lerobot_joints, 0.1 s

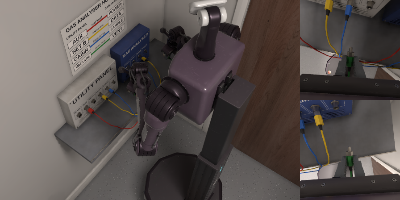R joints -13 -7 17 121 -2 -94 -12, 404 -307 142, 22 -2 -97, -9 -100 0, 15. L joints 5 10 -46 111 7 -101 50, 393 16 149, 20 4 -98, 17 -98 0, 16. Torso joints 909. Base. Camera -293 791 1531, 35 -47 -81, -79 -61 1
{"right_j1.pos": -13.1, "right_j2.pos": -7.2, "right_j3.pos": 16.6, "right_j4.pos": 121.0, "right_j5.pos": -1.5, "right_j6.pos": -93.6, "right_j7.pos": -11.5, "right_grip.pos": 14, "left_j1.pos": 5.5, "left_j2.pos": 10.4, "left_j3.pos": -46.1, "left_j4.pos": 111.3, "left_j5.pos": 6.9, "left_j6.pos": -101.2, "left_j7.pos": 49.9, "left_grip.pos": 14, "t1.pos": 909.1, "forward.pos": 0.0, "left.pos": 0.0, "turn_left.pos": 0.0}

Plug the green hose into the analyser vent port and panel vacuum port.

{"right_j1.pos": -9.3, "right_j2.pos": -6.1, "right_j3.pos": 15.5, "right_j4.pos": 116.7, "right_j5.pos": -2.1, "right_j6.pos": -93.4, "right_j7.pos": -12.0, "right_grip.pos": 0, "left_j1.pos": 7.3, "left_j2.pos": 7.5, "left_j3.pos": -44.1, "left_j4.pos": 106.6, "left_j5.pos": 5.4, "left_j6.pos": -98.8, "left_j7.pos": 46.0, "left_grip.pos": 0, "t1.pos": 909.1, "forward.pos": -0.2, "left.pos": 0.0, "turn_left.pos": 0.0}
